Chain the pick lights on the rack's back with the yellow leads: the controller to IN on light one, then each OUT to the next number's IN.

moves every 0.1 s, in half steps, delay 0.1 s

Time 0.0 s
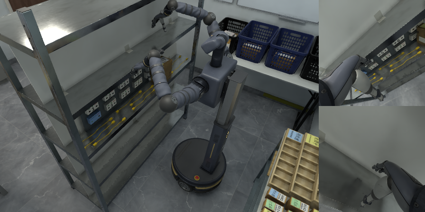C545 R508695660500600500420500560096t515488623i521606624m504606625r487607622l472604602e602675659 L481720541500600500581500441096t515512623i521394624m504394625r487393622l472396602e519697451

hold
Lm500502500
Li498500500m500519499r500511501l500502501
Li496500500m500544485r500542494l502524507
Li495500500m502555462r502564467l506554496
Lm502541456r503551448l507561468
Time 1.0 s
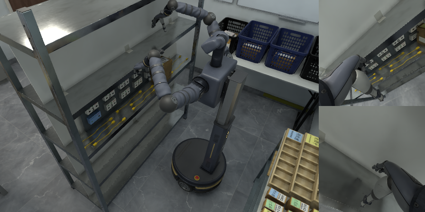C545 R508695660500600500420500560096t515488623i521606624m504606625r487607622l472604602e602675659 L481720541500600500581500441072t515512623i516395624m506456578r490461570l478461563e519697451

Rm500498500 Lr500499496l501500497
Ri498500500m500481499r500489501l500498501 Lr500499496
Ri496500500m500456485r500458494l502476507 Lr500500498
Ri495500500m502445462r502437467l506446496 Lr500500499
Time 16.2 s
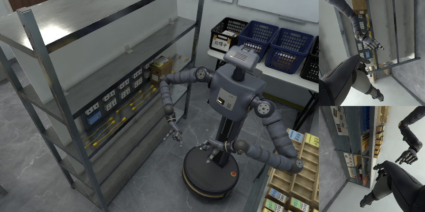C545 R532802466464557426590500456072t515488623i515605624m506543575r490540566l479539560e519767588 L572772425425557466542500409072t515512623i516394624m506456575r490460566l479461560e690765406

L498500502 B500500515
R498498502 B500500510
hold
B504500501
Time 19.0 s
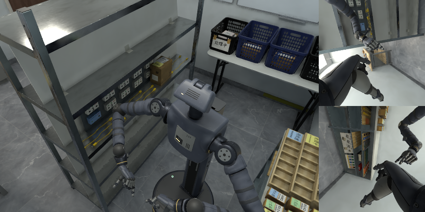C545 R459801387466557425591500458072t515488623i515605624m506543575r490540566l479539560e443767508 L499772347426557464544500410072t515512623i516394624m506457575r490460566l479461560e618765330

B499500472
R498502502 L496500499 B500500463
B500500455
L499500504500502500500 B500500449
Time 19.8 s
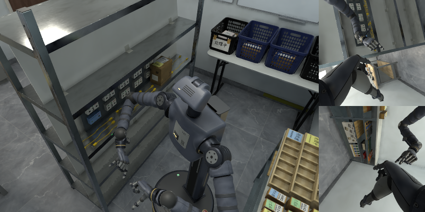C545 R444801422445557439574500433072t515488623i515605624m506543575r490540566l479539560e466767543 L470772371419557489514501401072t515512623i516394624m506456575r490460566l479461560e578765319

B500500423
B500500421
B500500420
R500500500500502500500 B500500419
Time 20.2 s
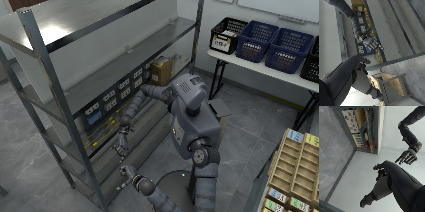C545 R441801451432557454556500417072t515488623i515605624m506543575r490540566l479539560e491767563 L454772396419557509490501401072t515512623i516394624m506456575r490460566l479461560e546765320

B500500420
B500500421
B500500424
B500500428
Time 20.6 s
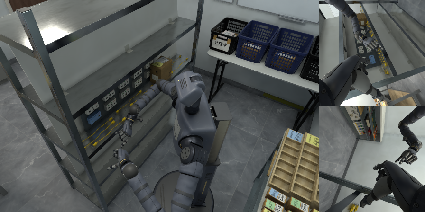C545 R444802480423557473533500406072t515488623i515605624m506543575r490540566l479539560e520767577 L444772424423557528466501406072t515512623i516394624m506456575r490460566l479461560e515765328

B500500433
B500500438
B500500444
B500500451
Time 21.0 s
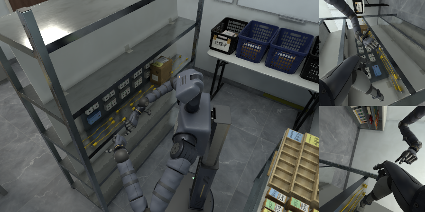C545 R451801501419557486517500401072t515488623i515605624m506543575r490540566l479539560e540767582 L441772445429557541450500413072t515512623i516394624m506456575r490460566l479461560e496765336

R500500498 B500500459
B500500467
R500500498500498500500 B500500475
L498500498 B500500484
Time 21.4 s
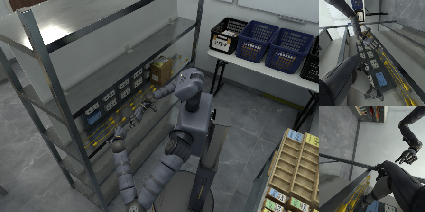C545 R457802513418557496505500400072t515488623i515605624m506543575r490540566l479539560e557767584 L441772459435557549440500420072t515512623i516394624m506456575r490460566l479461560e482765346

R498500498 L499500496 B500500493
hold
hold
hold
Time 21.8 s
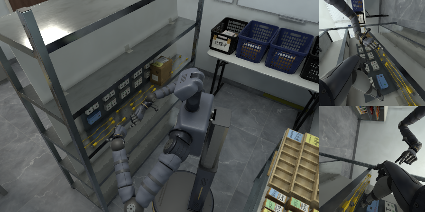C545 R458802515418557497503500400072t515488623i515605624m506543575r490540566l479539560e561767584 L441772461436557551439500421072t515512623i516394624m506456575r490460566l479461560e479765348

L502500500500498500500
hold
L500498500
hold
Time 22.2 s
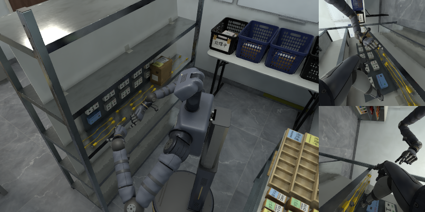C545 R458802515418557497503500400072t515488623i515605624m506543575r490540566l479539560e560767584 L441772461435557550439500421072t515512623i516394624m506456575r490460566l479461560e479765348

hold
hold
R496500501500508500500t500502501i500498501 L465506522500490500500t500498501i500502501
R490498503500518500500t500510501i500490501 L428512545500480500500t500490501i500510501
R484498502500522500500t500512501i500489501 L412520553500474500500t500488501i500512501
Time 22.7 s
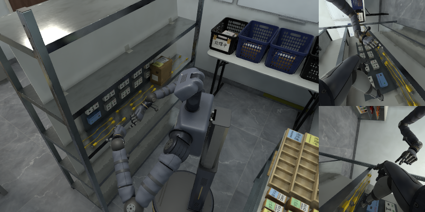C545 R458801515418557501499500400070t515489623i515604624m506543575r490540566l479539560e560769583 L435773464433557547443501418070t515511623i516396624m506456575r490460566l479461560e475768355

R481498504500526500500t500513501i500487501 L413524549500470500500t500487501i500512501
R483498504500528500500i500487500 L420526542500468500500i499512500
R484496502500530500500t500504499i500487500 L425526534500466502500t500496499i500513500
R481498504500532500500t500503498i500489500 L434528528500464502500t500497498i500511500
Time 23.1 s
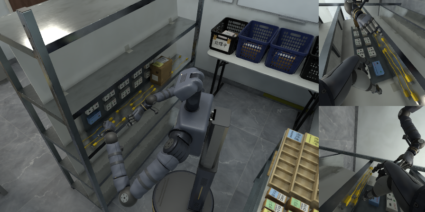C545 R454801517420557517480500402046t515504626i516586626m506543575r490540566l479539560e560779576 L416778474424558530463501407046t515496626i515413626m506456575r490460566l479461560e469775370

R479498503500532500500t500508499i500488500 L441532520500464500500t500492499i500512500
R481498504502532500500t500510500i500488500 L450532516500464500500t500490500i500512500
R481496504502532500500t500511500i500489500 L454532510500462502500t500489500i500512500
R484496502500532502500t500511500i500495500 L459530505500462502500t500489500i500506500
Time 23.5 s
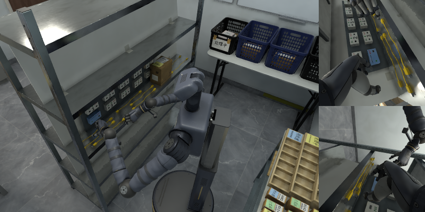C545 R450801518425558533459500409033t515510624i516574626m506543575r490540566l479539560e558789568 L405784477419558512486500401033t515490624i515426626m506457575r490460566l479461560e468781380

R484498502500532502500t500510500i500496500 L461530503500464500500t500490500i500504500
R483498504502530500500t500510500i499498500 L463532503500464500500t500490500
R481498504502530500500t500502500i500494499m500500499l500500499 L465534503500464502500t500498500i500506499m500500499
R480498501500532500500t501511497i502486496m500500497r500500498l500500498 L463534503500464502500t501489497i502514496m500500497r500500498l500500498
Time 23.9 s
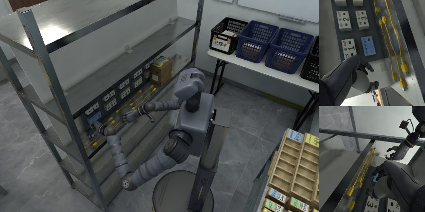C545 R446800520437557552436500423016t515524625i515567626m506543575r490540566l479539560e552800552 L395791477420558487516501401016t515476625i516433626m506457575r490460566l479461560e471788395

R482498502500532500500t500502500i500498500m501500500r500500499l500500499 L463534503500464500500t500498500i500502500m501500500r500500499l500500499
R481498504502530500500t500510498i500494498m500500499r500500499l500500499 L463532503500464500500t500491498i500505498m500500499r500499498l500500499
R481498504502530500500t499498501i498508502m500500502r500500501l500500501 L461530505500462502500t499502501i498492502m500500502r500500501l500500501e498496560
R482498502500532500500 L459530507500464502500i499494501r500500501e488484559
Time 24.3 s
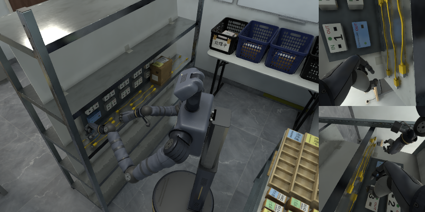C545 R442800521451557566420500440006t515531623i516559624m506543573r490540565l479539558e545805539 L387799477426558466542501409006t515470623i516441624m506457573r490460565l479461559e472789408

R482498502500532500500e459504458 L459530509500464500500e488478563
R482498502500530500500e455492478 L459528507500464500500
R481498504500530500500e451486488 L459528507500464502500
R481498506500532500500e449484491 L461530507500464500500
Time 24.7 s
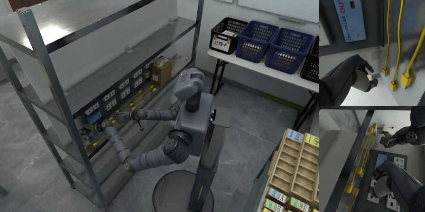C545 R439800521466557574409500458012t515527624i515566625m506543575r490540566l479539559e538805534 L379804478436558449563500422012t515473624i515434625m506457575r490460566l479461560e470785419

R483498506500530500500e451482491 L465528503500468500500
R490498501500518500500e471488494 L480516501500480502500
L494506499
R502498498
